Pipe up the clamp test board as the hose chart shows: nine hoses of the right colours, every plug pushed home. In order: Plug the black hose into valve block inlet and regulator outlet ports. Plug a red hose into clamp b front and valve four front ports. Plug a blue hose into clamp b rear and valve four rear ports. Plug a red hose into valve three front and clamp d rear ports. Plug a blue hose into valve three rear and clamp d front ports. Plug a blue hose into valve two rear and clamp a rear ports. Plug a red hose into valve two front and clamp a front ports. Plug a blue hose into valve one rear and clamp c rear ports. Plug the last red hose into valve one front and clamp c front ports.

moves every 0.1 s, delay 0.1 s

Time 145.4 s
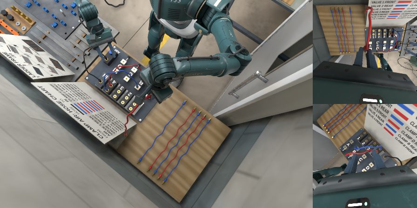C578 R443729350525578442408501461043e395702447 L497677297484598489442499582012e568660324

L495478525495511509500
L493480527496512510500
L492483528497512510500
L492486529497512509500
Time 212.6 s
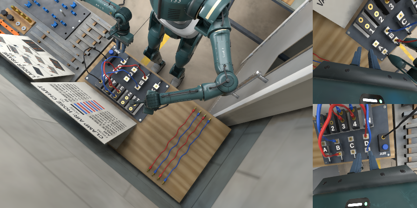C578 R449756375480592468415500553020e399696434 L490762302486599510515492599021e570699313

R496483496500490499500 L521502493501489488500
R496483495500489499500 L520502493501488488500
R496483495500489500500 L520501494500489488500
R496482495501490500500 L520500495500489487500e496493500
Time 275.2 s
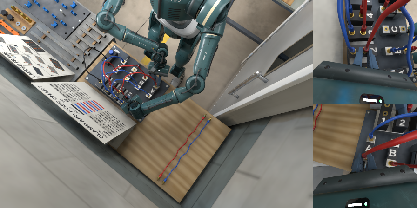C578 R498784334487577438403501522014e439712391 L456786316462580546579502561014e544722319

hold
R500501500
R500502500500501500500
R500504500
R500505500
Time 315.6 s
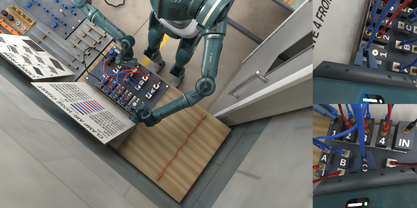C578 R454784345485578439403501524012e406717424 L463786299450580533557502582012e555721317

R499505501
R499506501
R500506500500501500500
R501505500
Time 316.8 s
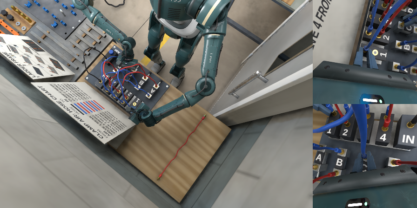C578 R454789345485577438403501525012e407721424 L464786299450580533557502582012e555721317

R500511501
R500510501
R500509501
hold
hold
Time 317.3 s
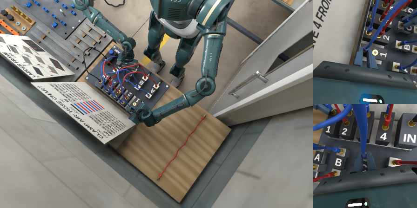C578 R454791345485577438403501525012e407721424 L464786299450580533557502582012e555721317

R500507501
R500506501
R500504501
R500503501
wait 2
R500502501 L500500500
R500501501501500500514 L500499500500500500515
R500501501501500500508 L500499500500500500509
R500500501
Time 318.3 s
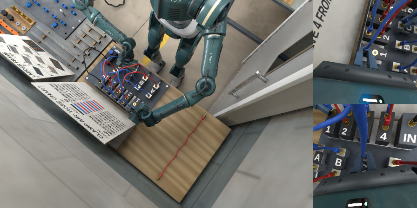C578 R454791345485578439403501525016e407721424 L464786299450580533557502582015e555721317

hold
L499500499
hold
hold
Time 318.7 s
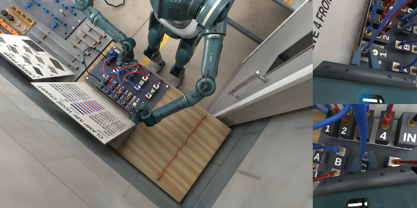C578 R454791346485578439403501525020e407721424 L464786299450580533557502582021e555721317

hold
R500498502 L503497498
R501496504 L507493496
R502493508 L514486492499499498500
R503490511 L521479488498497496500
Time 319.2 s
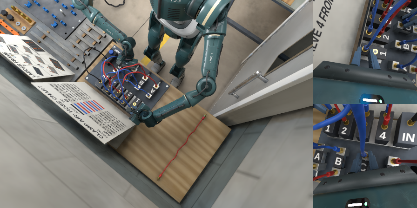C578 R454790346485578439403501525020e406721425 L465784298450580533557502582021e556720316

R503485513 L526475485496495494500e524476493
R504482514501499499500e494488506 L530473485495492491500
R505481514 L531473487495491489500
R504481514502500500500 L531473489494490489500
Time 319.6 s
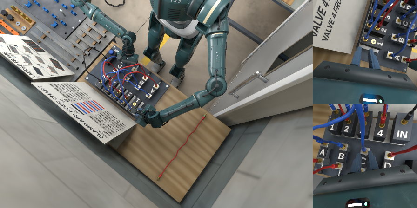C578 R455783352486578440403501524020e403716428 L477773292457587523549501587021e569707314

R505482514502500500500 L530477491495490488500
R505481514502499500500 L529479491495490488500
R505482514502499499500 L524487492497490488500
R504481513502499499500 L520493494499490487500
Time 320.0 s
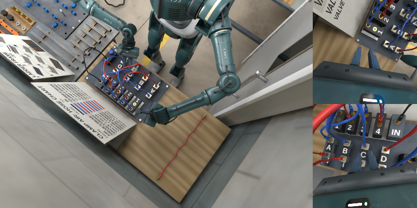C578 R457776358486580441403501524020e402713429 L489764289468594512537500593021e575701314

R503480512503499499500e496483503 L518499496500489487500
R501478510503499500500 L517502497500489487500
R501476508503498500500 L517503497501489488500
R501476505504497499500 L516503496501489488500
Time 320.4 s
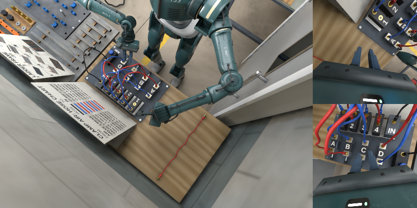C578 R458767363488582444402501522020e400707431 L498762287485598508522495598021e575697314

R499477503504497499500 L516502497501489488500
R498477501504497499500 L516501497501490488500
R498477500504497499500 L516501497501490487500e491493500
R498477499504497499500 L516502498501489487500
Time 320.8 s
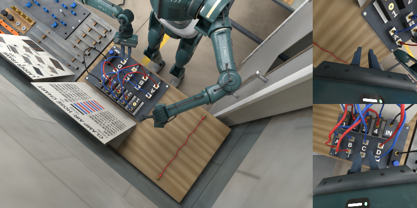C578 R458757365491585448402501518020e399700433 L505763286500600509504491600021e572696314

R498477499504497499500 L516502497500489487500
R498476499504497500500e501481502 L516503497501489488500
R498476498503497500500 L516503497501489488500
R498477499503496499505 L516503498501489488500e490498500
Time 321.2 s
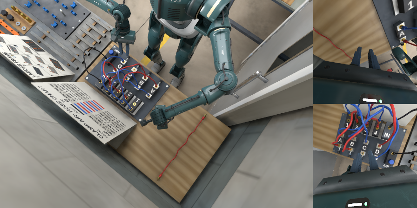C578 R457746365495588453401501513020e399691434 L513764285519597513484490598021e568695313

R495478498502495499500 L515501499500489487500
R494480497501493499500 L515501499500489487500
R493484495499493500500 L515502498501489488500
R492486492498493500500 L515503498501489488500
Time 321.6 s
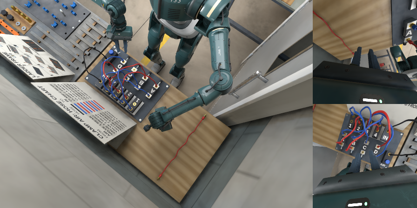C578 R456738364499590455400502506025e399688437 L519764285532593517469493595021e564694313

R492490491497492499500 L517503498501489488500
R492492491496492499505 L520504499502489488500
R492493492496493500500 L529509500503489488500
R493492492496493500506 L537514502504489489500
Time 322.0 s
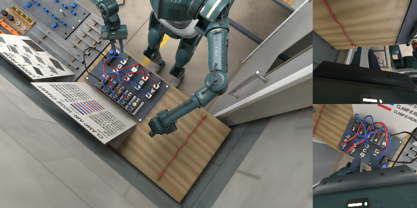C578 R452733360505588452400503494027e398688441 L527765285545586526453498588021e561697313

R493493492496493499500 L542517503505489491500
R493493492496492499503 L544517504506489492500
R492493493496492500500 L543519506506490493500e516511501
R492493492496493500500 L541520506507490493500
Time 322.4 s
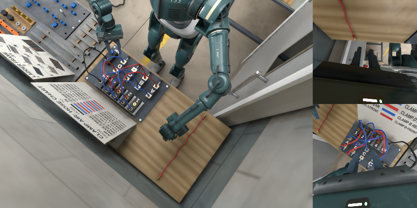C578 R450730357511585448401503483036e397690444 L544772287551576540439499579021e566702313

R493493492496493500500 L540519506506490493500
R493494492496493499505 L542520505506489492500
R493492492496493499500 L541522506506490493500
R494492493496493499500 L536526508505492494504
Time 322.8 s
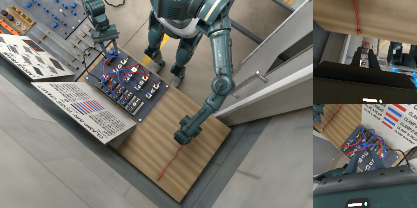C578 R447726353518581445404502473041e396690447 L562780290551566555427499568021e572708314

R495493494497493500500 L526529508503494496500
R495494494497494500503 L515530506502497498497
R496496496498496500500 L507524504e494514501
R497498498499498500500 L502516503
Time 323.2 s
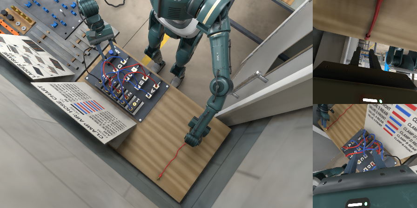C578 R445723350524578443407501463044e396691448 L574791294549560564421500561023e571717316

hold
L500501501
hold
hold
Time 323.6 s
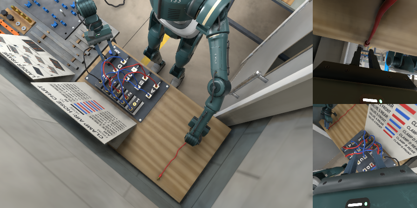C578 R444723350525578442408501461044e396693447 L574795294549559564421500561022e571719316

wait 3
L500501500
L500503500
L499505499
L499506499
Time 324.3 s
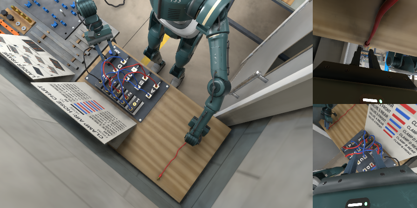C578 R444723350525578443408501461044e396693447 L574796294549559564421500561022e570720316

L499506499
L500506499
L500505499499500500500
L500503499
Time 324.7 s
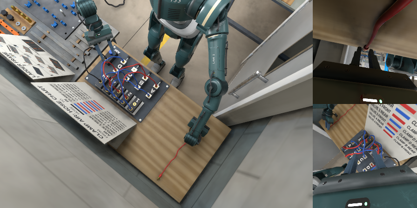C578 R444723350525578443408501461044e396693447 L574799294549559564421500561022e568723317

hold
hold
hold
L500500500500500500478
hold
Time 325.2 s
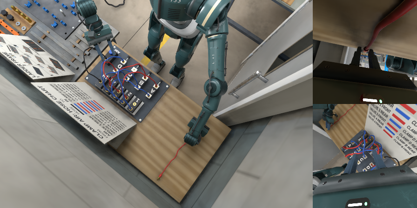C578 R444723350525578443408501461044e396693447 L574799294549560563421500561022e568723317

hold
hold
hold
hold
hold
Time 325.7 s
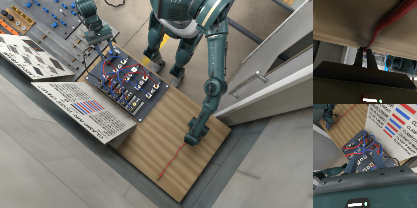C578 R444723350525578443408501461044e396693447 L574799294549560563421500561012e568723317

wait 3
L500498500
L499496499
L499492498
L498488497
L497483495499499501500
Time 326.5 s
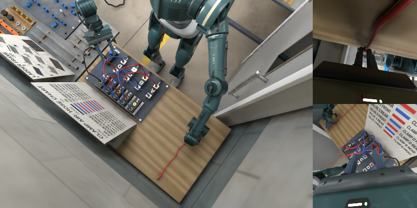C578 R444723350525578443408501461044e396693447 L574798293549560563421500562012e568722317

L496480494498499502500
L493477492497500502500
L490474490496500503500
L488469488496500504500
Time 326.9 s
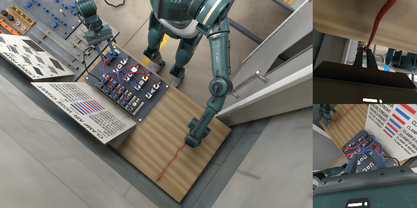C578 R444723350525578443408501461044e396693447 L572790291548563562421500561012e572715315

L489465487495500504500e508474497
Re500497501 L487464485494500505500
L486464483493499506500
L483463481491500507500
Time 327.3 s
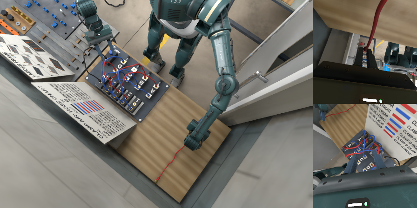C578 R444723350525578443408501461044e396693448 L567776285544570556421500561012e575705314

L483464480491500507500
L483462479490500508500
L484461480490500508500
L484461481490500508500
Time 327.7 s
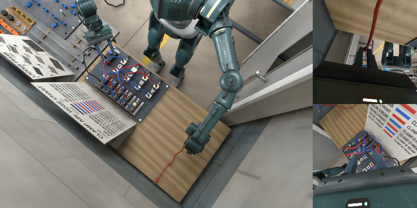C578 R444723350525578443408501461044e396692448 L560760276535582546421500561012e577696314

L484462482491500507500
L485464483491500507500
L486464484491500507500
L489468486492500506500
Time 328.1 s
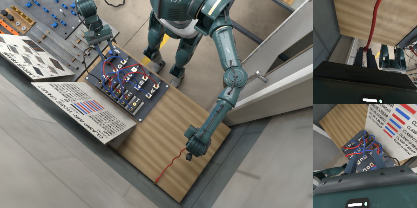C578 R444723350525578443408501461044e396692448 L553742267525592532420500561012e577687315

L490471487493500506500
L491475489493500505500
L491478491494500504500e498487502
L492480493495500504500
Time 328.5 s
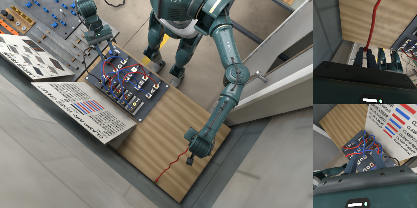C578 R444723350525578443408501461044e396692448 L549731263518596523420501561012e576684316

L494481494496500504500
L495484495497500503500
L495486496497500502500
L496487498497500501500
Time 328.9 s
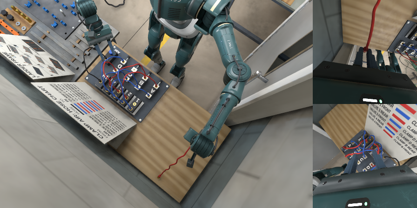C578 R444723350525578443408501461044e396691448 L546723260513598517420500561012e575680316

L497487499498500501500
L497487498498500502500
L497487498498500502500
L497487499498501502500
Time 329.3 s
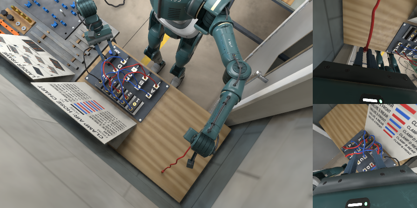C578 R444723350525578443408501461044e396691448 L545718259511598513420501560012e574677317

L497488499498501502500
L496487500498501502500
L495485501497501502500
L493482504497501503500
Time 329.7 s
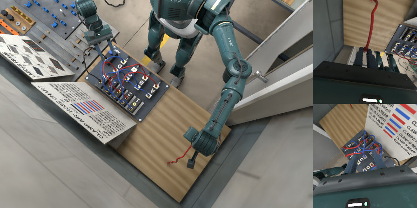C578 R444723350525578443408501461044e396691448 L543712259508599510421500561012e573675317

L491481506497502503500
L489478508496503504500e505489506
L488476510496504504500
L486473513496504505500
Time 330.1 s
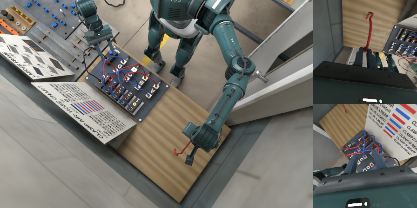C578 R444723350525578443408501461044e396692448 L540704261504600505423500564012e575672319

L483471515495505505500
L482470517495505505500
L480469520495506506500
L479470523495507506500
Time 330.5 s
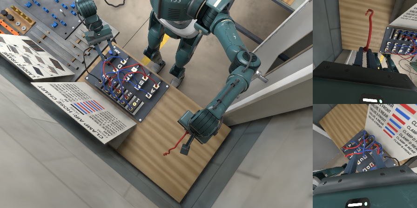C578 R444723350525578443408501461044e396692448 L533692266498600497428500569012e577667321

L480471525495507506500e507488507
L480472526495507507500
L480473527496508507500
L480475527496508507500
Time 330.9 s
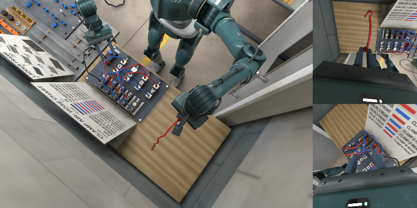C578 R444723350525578443408501461044e396692448 L522679278487599489436500577012e580662324

L480476528496509506500
L481480529497509506500
L481482530497509507500e504493505
L482485530497509507500
